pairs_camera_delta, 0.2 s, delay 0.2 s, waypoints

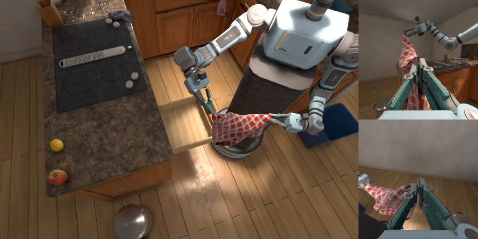R 125 -40 767, 47 88 4, -85 47 -23, 3. L 426 -5 920, -98 -18 -10, 12 -89 44, 3. Camera 1970, 0 -44 -90

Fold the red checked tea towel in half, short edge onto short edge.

R: position x=+0 y=-1 z=+0 rotation rx=+0.0 ry=+0.0 rz=-0.1 grip=+3 | L: position x=+0 y=+0 z=+0 rotation rx=+0.0 ry=+0.2 rz=+0.0 grip=-3
